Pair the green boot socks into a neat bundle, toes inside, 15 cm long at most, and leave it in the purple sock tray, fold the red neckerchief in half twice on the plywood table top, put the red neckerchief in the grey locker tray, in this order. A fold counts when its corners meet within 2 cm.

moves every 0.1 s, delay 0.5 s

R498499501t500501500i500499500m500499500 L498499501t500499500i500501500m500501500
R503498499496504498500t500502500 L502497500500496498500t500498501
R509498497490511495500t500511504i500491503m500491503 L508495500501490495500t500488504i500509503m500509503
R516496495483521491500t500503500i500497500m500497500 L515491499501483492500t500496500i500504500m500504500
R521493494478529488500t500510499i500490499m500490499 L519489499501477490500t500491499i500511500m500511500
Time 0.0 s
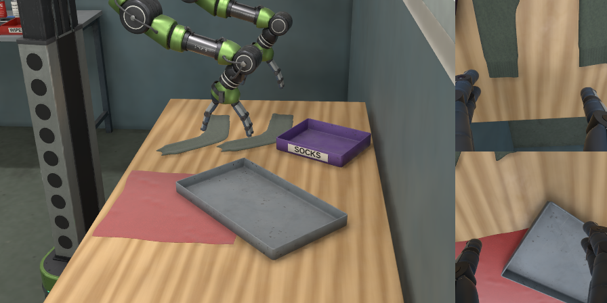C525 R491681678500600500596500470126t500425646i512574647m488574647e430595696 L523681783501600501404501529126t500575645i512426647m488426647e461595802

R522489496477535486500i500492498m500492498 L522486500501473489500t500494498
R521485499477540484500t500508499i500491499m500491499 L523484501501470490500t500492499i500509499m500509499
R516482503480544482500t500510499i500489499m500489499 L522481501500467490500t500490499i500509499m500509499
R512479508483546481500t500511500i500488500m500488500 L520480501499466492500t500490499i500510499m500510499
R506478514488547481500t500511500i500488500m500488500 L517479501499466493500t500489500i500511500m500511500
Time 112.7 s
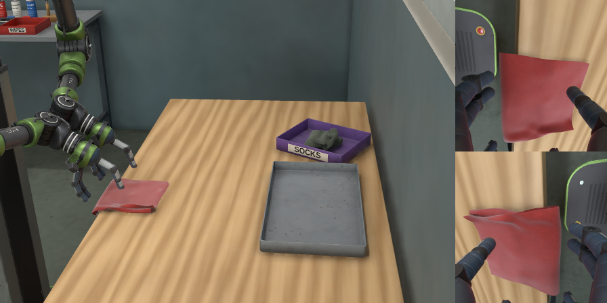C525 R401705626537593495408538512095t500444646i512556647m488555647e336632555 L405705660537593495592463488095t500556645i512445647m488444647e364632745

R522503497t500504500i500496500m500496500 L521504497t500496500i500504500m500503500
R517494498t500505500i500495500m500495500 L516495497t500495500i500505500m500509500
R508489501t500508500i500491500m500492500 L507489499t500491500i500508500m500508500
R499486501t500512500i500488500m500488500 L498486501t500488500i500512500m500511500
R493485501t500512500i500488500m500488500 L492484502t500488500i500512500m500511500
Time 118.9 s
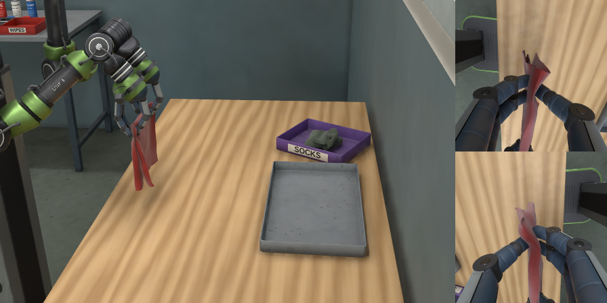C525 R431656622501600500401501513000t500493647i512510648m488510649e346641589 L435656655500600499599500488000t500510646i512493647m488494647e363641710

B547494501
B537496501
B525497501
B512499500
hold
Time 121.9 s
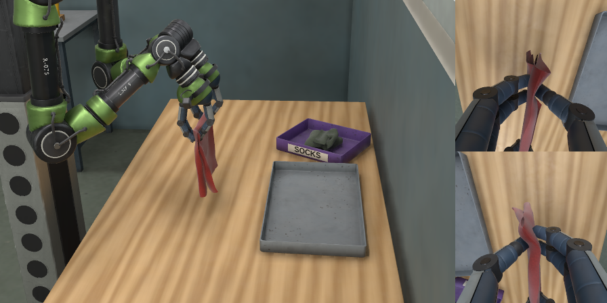C525 R472656612500600500401500513000t500493647i512510648m488510649e388641579 L476657645499600499599501488000t500510646i512493647m488494647e404641699

hold
hold
hold
hold
hold
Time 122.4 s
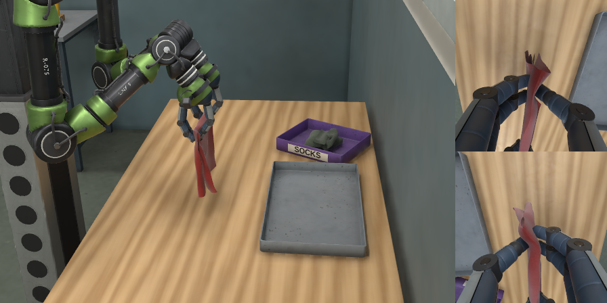C525 R472656612500600500401500513000t500493647i512510648m488510649e388641579 L476657645499600499599501488000t500510646i512493647m488494647e404641699

hold
hold
hold
hold
hold
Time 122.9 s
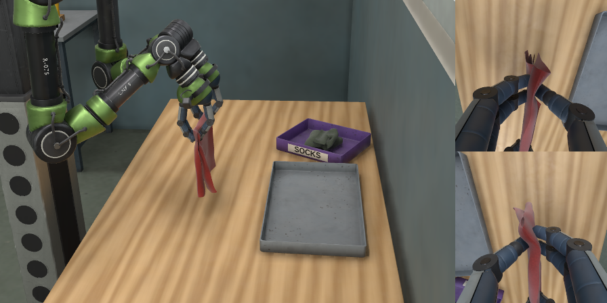C525 R472656612500600500401500513000t500493647i512510648m488510649e388641579 L476657645499600499599501488000t500510646i512493647m488494647e404641699

hold
hold
hold
R507500498 L508500499
R517500497 L518500497
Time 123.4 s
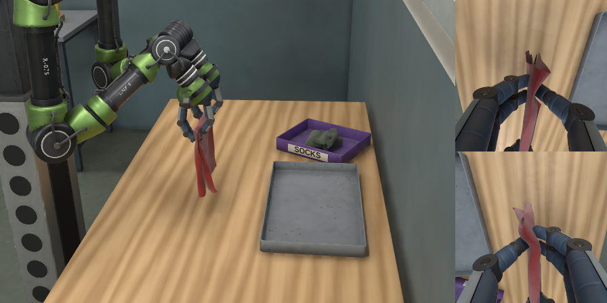C525 R472656612500600500401500513000t500493647i512510648m488510649e388641579 L476657645499600499599501488000t500510646i512493647m488494647e404641699

R530501495 L530500495
R539501493 L538500494
R547501491 L547500493500500499500
R553499489 L553500492
R558498488 L558500490
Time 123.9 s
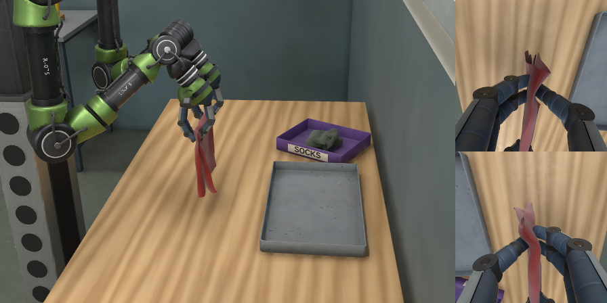C525 R473656612500600500401500513000t500493647i512510648m488510649e388641579 L477657645499600499599501488000t500510646i512493647m488494647e404641698

R561498488 L561499489
R563499488 L563499488
R564500488 L565499488
R564500488 L565498488
R564499489 L565498488
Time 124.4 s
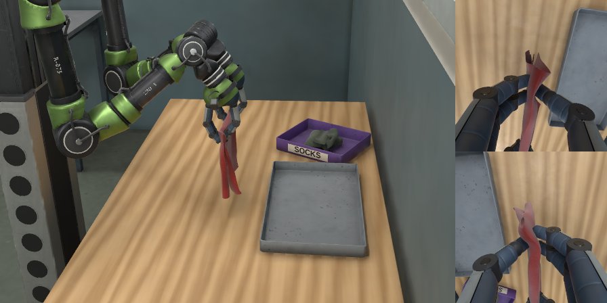C525 R491657609500600500401499513000t500493647i512510648m488510649e401642585 L495657642499600499599501488000t500510646i512493647m488494647e414642689

R563498488 L564498489
R562498488 L563499489
R562499487 L563500490
R563499487 L563500489
R563500486 L563499490
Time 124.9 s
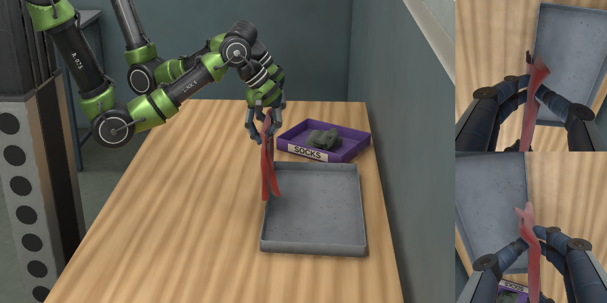C525 R521657604499600500401499513000t500493647i512510648m488510649e427636590 L525657637499600500599501488000t500510646i512493647m488494647e439636677

R562501486 L563498490
R559501488 L559498491
R554500490 L555499492500501499500
R547500491 L548499493
R539500492 L540500494
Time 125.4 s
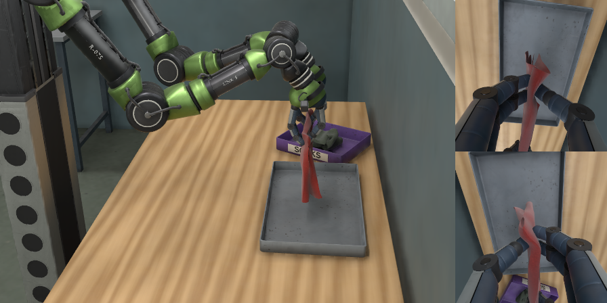C525 R545656601499600500401499513000t500493647i512510648m488510649e444628591 L549657634499600500599501488000t500510646i512493647m488494647e455628671

R528503494 L529503496
R518507496 L519508497
R509514497 L509515499
R503521498 L502522500
R498530500 L497530501
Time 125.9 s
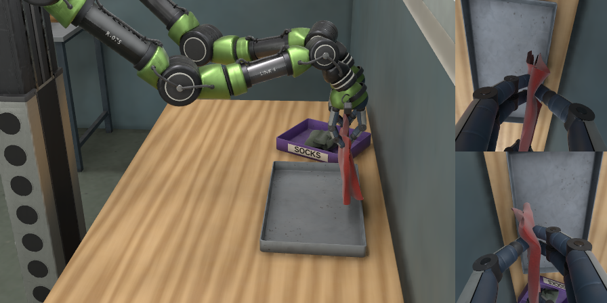C525 R570657597499600500401499513000t500493647i512510648m488510649e467609590 L575657630499600500599501487000t500510646i512493647m488494647e478608665

R494538502 L493537501
R485541504499501498500 L485541503500499498500
R476541504499501496500 L477542505499500496500
R468539505499500494500 L469540506499500494500
R463536505499500492500 L465536507499500492500
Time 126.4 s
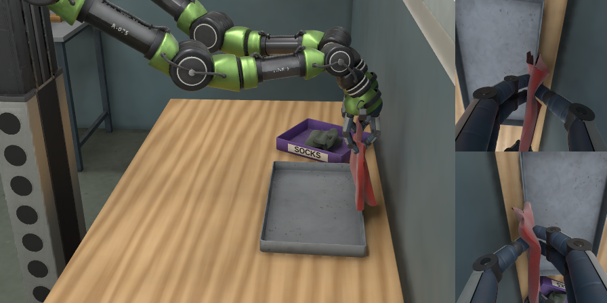C525 R576663596500600500401500513000t500493647i512510648m488510649e472602590 L580663629499600499599501487000t500510646i512493647m488494647e482602663

R462534505498500491500 L463534507499500491500
R462534505498500491500 L462533507498500491500
R462535505498500492500 L462534507498500492500
R462536505499500492500 L462534507499500492500
R461536506499500492500 L463535507499500492500
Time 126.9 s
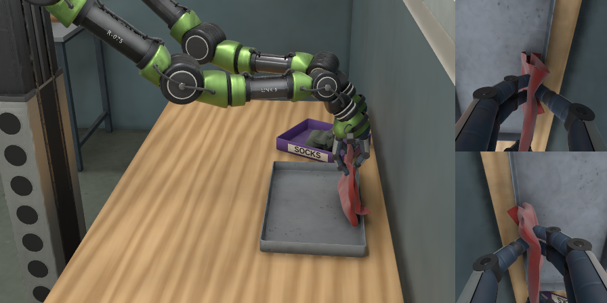C525 R568679597505600500401505513000t500493647i512510648m488510649e461615590 L572679630505600499599495488000t500510646i512493647m488494647e472614666

R461536506499500492500 L462534508499500491500
R460534506498500491500 L461533508499500491500
R460533506498500492500 L459531509499500492500
R459529506498500494500 L459528509499500494500
R460525505499500496500 L459525508
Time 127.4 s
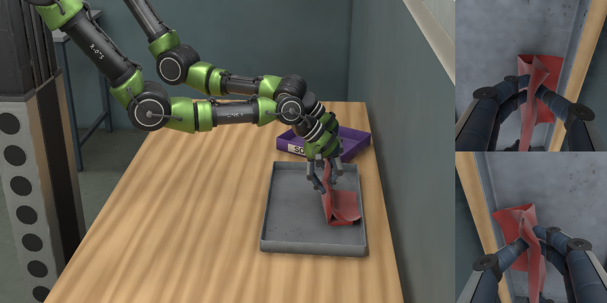C525 R555691599516599498402516513000t500493647i512510648m488510649e445627590 L559692632515599497598484488000t500510646i512493647m488494647e457627671

R464520504 L464521506
R470515504 L470516505500500499500
R480509502 L480510504
R489505501
hold
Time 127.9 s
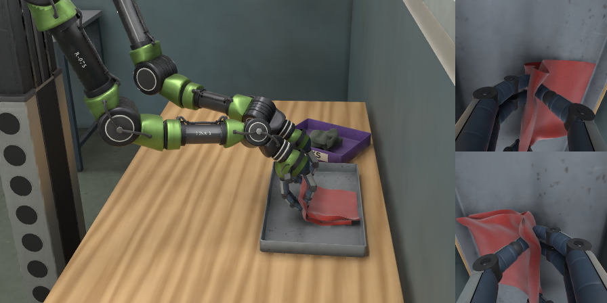C525 R538705601527596496405527513000t500493647i512510648m488510649e424637589 L542705635526596496596473488000t500510646i512493647m488494647e436637678

hold
hold
hold
hold
Rt500515493i500488495m500487494 Lt500487494i500509495m500509495
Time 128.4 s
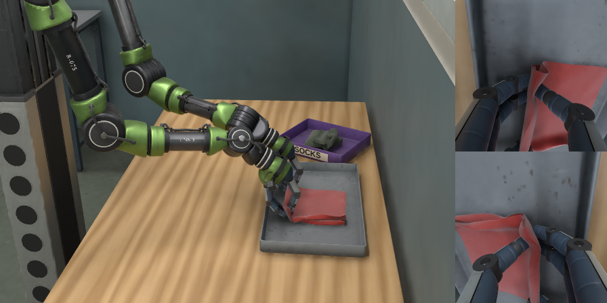C525 R531709602528596496405528513000t500493647i512510648m488510649e417639588 L535709636527596496595472488000t500510646i512493647m488494647e430639681

Rt500504496i500496497m500495496 Lt500495497i500501498m500501498
Rt500493498i500504498m500504497 Lt500504499i500493499m500493499
Rt500490499i500506499m500506498 Lt500507500i500492500m500491500
Rt500489500i500507500m500507500 Lt500508501i500492500m500491500
Rt500494500i500504500 Lt500505500i500495500m500495500
Rt500498500m500502500 Lt500502500i500498500
Rt500499500i500501500m500501500
R497497501t500498500i500503500m500502500 L497497500t500502500i500498500m500498500
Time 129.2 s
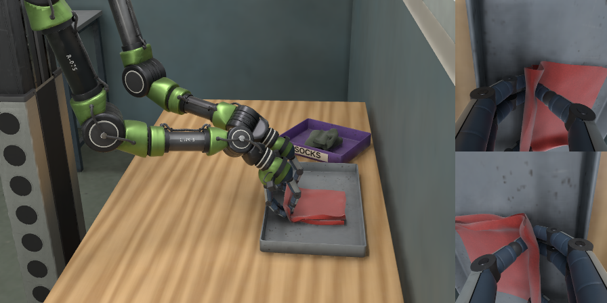C525 R531709602528596496405528513003t500490645i512511646m488511646e417639588 L535709636527596496595473488005t500511645i512490646m488490647e430639681

R494493501t500499500i500501500m500501500 L494494500t500501500i500499500m500499500
R492490501t500496500i500504500m500504500 L492491500t500504500i500495500m500496500
R491489501m500504500 L491490501t500504500i500496500
R493484501i500503500 L493484500m500497500
R497477501500500501500 L497476499500500501500
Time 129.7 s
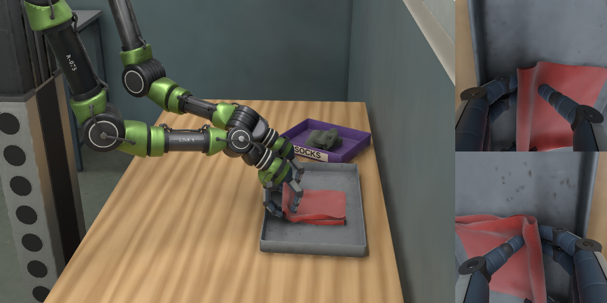C525 R530709602528596496405528513018t500482645i512517646m488517647e417639588 L534709636527596496595473488018t500518645i512483647m488483647e430639681

R503467500501500505500 L503466499501500505500
R509459499502500511500 L509459499502500511500
R515454498503500515500 L515454498502500515500
R521452497503499517500 L520453497502500517500
R522456496503499517500 L522456496503501516500
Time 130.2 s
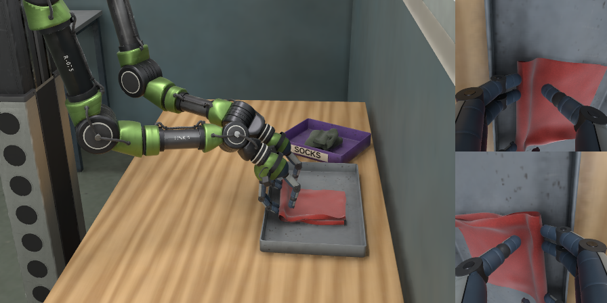C525 R528704602528596496405528513026t500478645i512521647m488521647e413640587 L532704636527596496595473488026t500522646i512479647m488479647e427640683

R521462496502499515500 L521462497503501514500
R514474497502500510500 L516473497502500510500
R508484499 L508484499501500506500
R501493500500500502500
hold
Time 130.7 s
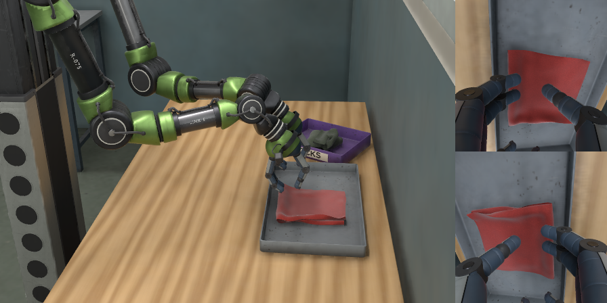C525 R534686601509600499401509513026t500478645i512521647m488521647e426636589 L538687635509600498599491488027t500523646i512479647m488479647e439636677

hold
hold
R500499498501503501500 L499499495493492503500
R500497494501506502500 L498497490486484506500
R499495489501510503500 L498493486479475510500
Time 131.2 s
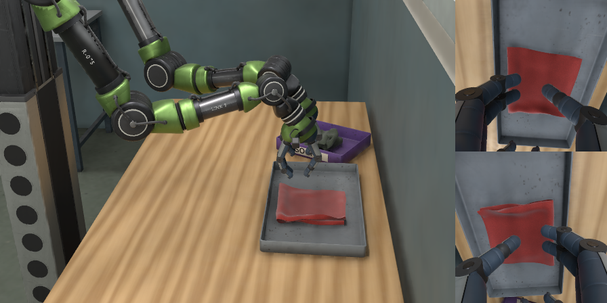C525 R538680601500600500401500513026t500478645i512521647m488521647e435633589 L542680635499600499599501487027t500523646i512479647m488479647e447633674

R498494486501512504500 L500489484475469512500
R497494481502513504500 L504485485472464514500
R497493478502514504500 L509482487470461515500
R497493475502515504500 L513479492470459516500
R497492473501516504500t500498500i500502500m500502500 L517477497471458517500t500502500i500498500m500498500
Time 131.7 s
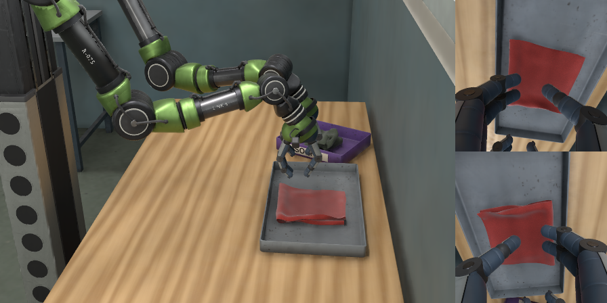C525 R538679599498600501402498518026t500478645i512521647m488521647e436632589 L541679632495599487600505501027t500523646i512479647m488479647e448632674

R497493471501516504500 L522476504472457517500
R497492469501516503500 L526475509473457518500t500501500
R497492467501516503500 L529475516474456518500
R497492466500516503500 L532476521474456519500
R497492465500516503500 L534478527476456519500
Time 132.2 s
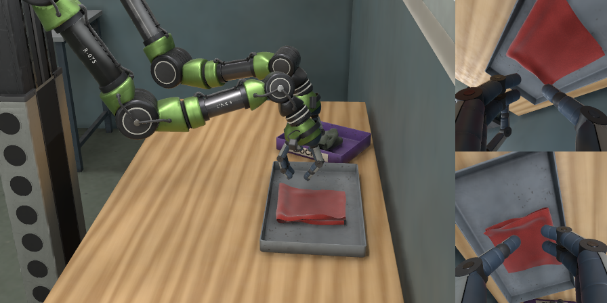C525 R537677591493600504407492536026t500478645i512521647m488521647e439631587 L545673626494585448585531542027t500523646i512479647m488479647e452631676

R497493465500516502500 L535480531477456520500
R498493465500516502500 L535483535478456521500
R498494466499517502500 L535486539479455521500
R498494466499517502500 L534489543480455522500
R498495467499517501500t500498500i500502500m500502500 L533492545481455523500t500502500i500498500m500498500
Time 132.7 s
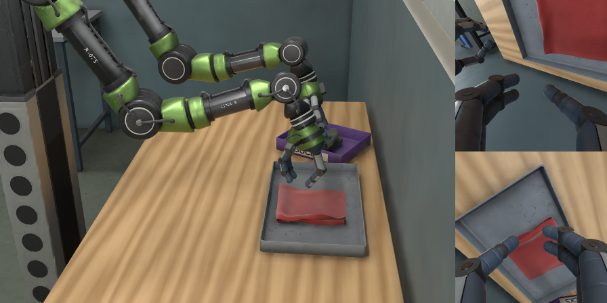C525 R536674577489599508420487558030t500476646i512523647m488523647e442629583 L558661631522558421532572562030t500524646i512477647m488477647e457629682

R499494468499517500500 L530496547482455524500
R499494470498517500500i500502500 L526500547483455525500
R499495473498518501500 L521502548484455525500
R500495476498518501500 L516505548485456526500
R501495480498518500500 L510507546486456527500
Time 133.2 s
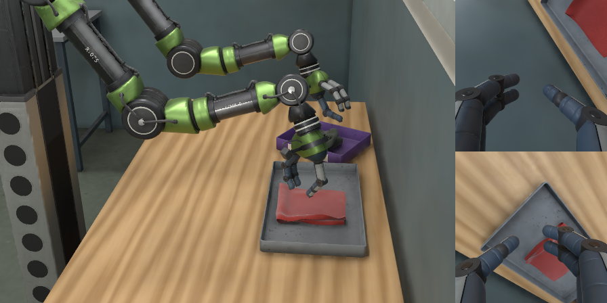C525 R536671562489599510436485576031t500475646i512523647m488524647e446627578 L574655648556546431473589537031t500524646i512477647m488477647e462626688

R502495483497518500500 L504510543486456528500
R503495487497518499500 L497511537487456529500
R503495491496518499500 L491513531489457530500
R503496497496518499500 L483513522490458531500
R505496502496518499500 L478513515491458532500
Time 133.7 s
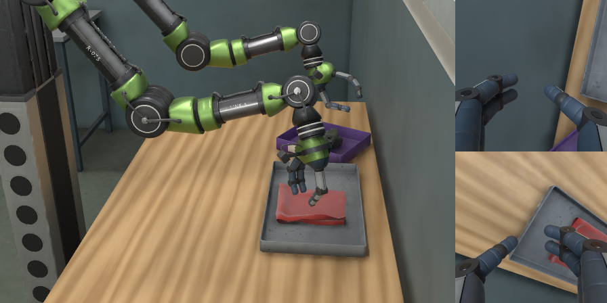C525 R537670551491599511458487590034t500474646i512525647m488525647e449624574 L584657669573557462434574485034t500526646i512475647m488475647e468622693

R506497509496519499500 L471513505491458534500
R507497515496519498500 L467511496492459534500
R508497522495518498500 L463508485493461534500
R508497525495517498500 L461505478494464533500
R507498528495515499500 L462501472495468530500
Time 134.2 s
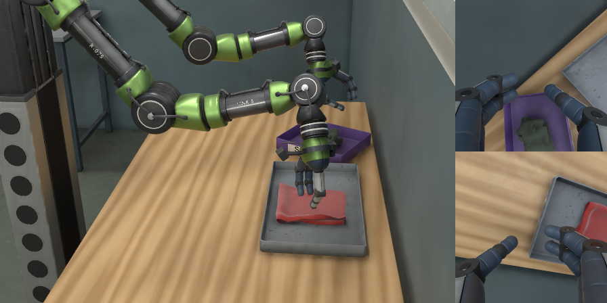C525 R539668548495600508480491598034t500474646i512525647m488525647e453622574 L581662681560579489434541437034t500526646i512475647m488475647e472619695

R507498526496512498500 L466499472497474526500
R504498519498508499500 L477498479498483517500
hold
L495499496
hold
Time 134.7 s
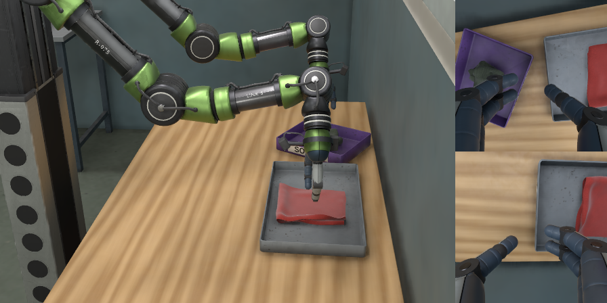C525 R542667557499600502508498600034t500474646i512525647m488525647e458618579 L565667677514599502473506404034t500526646i512475647m488475647e474617692

hold
hold
hold
hold
hold
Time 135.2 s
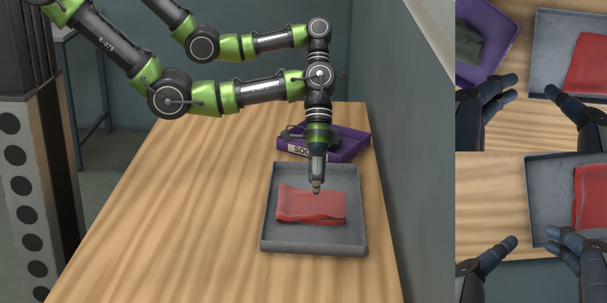C525 R544667562500600500515500599034t500474646i512525647m488525647e460616581 L559667671499600501487501401034t500526646i512475647m488475647e474617690

hold
R498501499 L499501500
R498507500e502506500 L499507500e503505500
R498516500e502515500 L499516500e503514500
R499526500e503522500 L498525500e503522500
R499531500e503524500 L499530500e503525500
R500530500e503524500 L499530500e503525500
R499528500e502525500 L499529500e503525500
R499526500e502525500 L498527500e503525500
R498525500e502525500 L498525500e503525500
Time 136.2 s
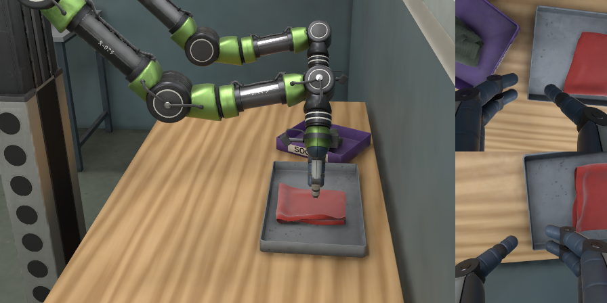C525 R543670562500600500515500599034t500474646i512525647m488525647e460618581 L559671671499600501487501401034t500526646i512475647m488475647e474619690

R498519500e503524500 L498519500e503524500
R499511500e503516500 Le503516500
hold
hold
hold
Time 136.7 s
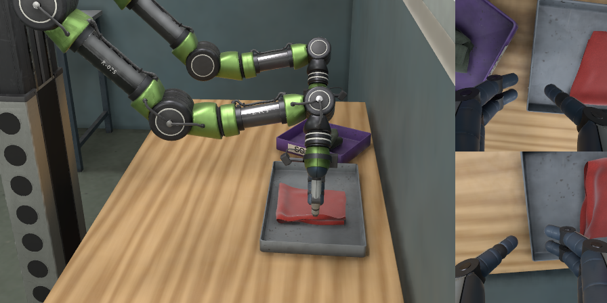C525 R544684562500600500515500599034t500474646i512525647m488525647e460632581 L559684671499600501487501401034t500526646i512475647m488475647e474633690

R498501499 L499502500
R497511499 L499510500
R497522499 L499521500
R496534499 L498533500
R496540498 L498541500
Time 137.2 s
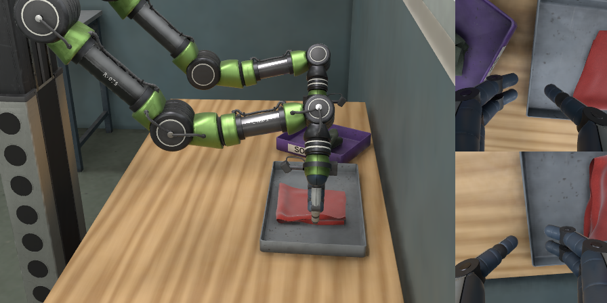C525 R544687562500600500515500599034t500474646i512525647m488525647e460636581 L559687671499600501487501401034t500526646i512475647m488475647e474637690

R496542498 L497542500
R497539498 L497539499
R498532499 L497532499
R498524499 L498524499
R498514500 L499514500
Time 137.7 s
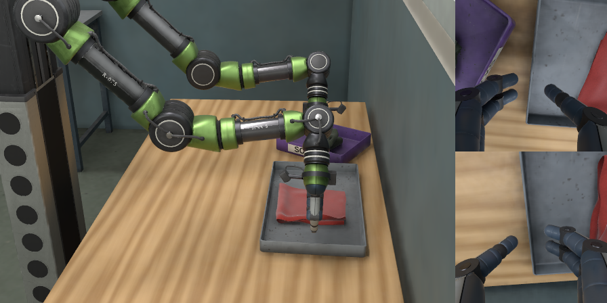C525 R543697561499600500515500599034t500474646i512525647m488525647e459637581 L559697671499600501487501401034t500526646i512475647m488475647e474637690

L499506500
R499501500
Rt500504500i500496500m500495500 Lt500496500i500504500m500505500
Rt500505500i500495500m500494500 Lt500495500i500505500
Rt500505500i500495500 Lt500495500i500505500m500505500
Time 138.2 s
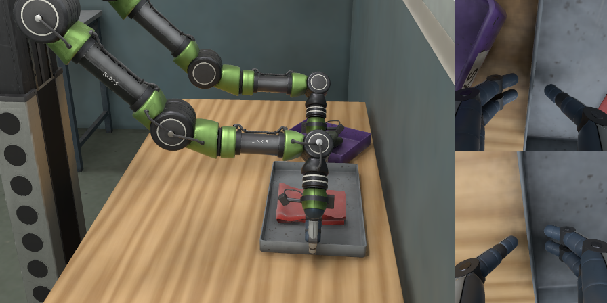C525 R542709561499600500515500599034t500474646i512525647m488525647e460636581 L558709671499600501487501401034t500526646i512475647m488475647e475636690

Rt500505500i500495500m500494500 Lt500495500i500505500m500506500
Rt500505500i500495500m500494500 Lt500495500i500505500m500505500
R498499500t500505500i500495500m500494500 Lt500495500i500505500m500506500
Rt500505500i500495500m500494500 Lt500495500i500505500m500506500
Rt500505500i500495500m500494500 Lt500495500i500505500m500506500
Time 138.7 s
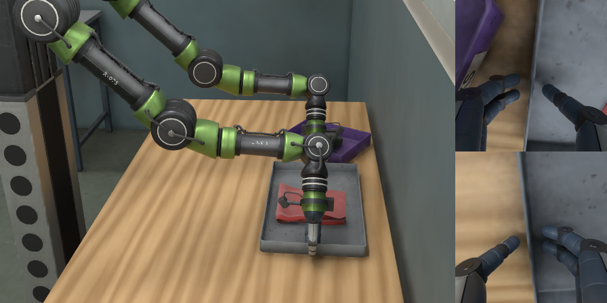C525 R542710561500600500515500599026t500478646i512522647m488521647e461636581 L558710671499600501487501401027t500522646i512478647m488479647e475636690

Rt500505500i500495500m500494500 Lt500495500i500505500m500506500
Rt500505500i500495500m500494500 Lt500495500i500505500m500506500
Rt500505500i500495500m500494500 Lt500495500i500506500m500506500
Rt500500499i500495500 Lt500495500i500506500m500501500
Rt500499499i500495500m500499499 Lt500499500i500503500m500503499
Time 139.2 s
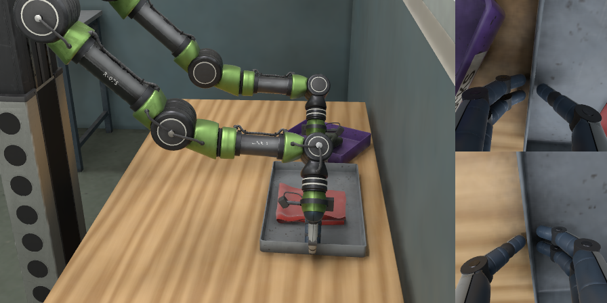C525 R542710561500600500515500599010t500486646i512514647m488512647e461636581 L558710671499600501487501401010t500514646i512486647m488488647e475636690

Rt500507497i500496498m500494497 Lt500490495i500507496m500510495
Rt500518493i500490495m500487494 Lt500481489i500514492m500518491
Rt500526487i500484491m500481490 Lt500475484i500519489m500522488
Rt500526485i500483490m500479489 Lt500476485
Lt500477486m500522489
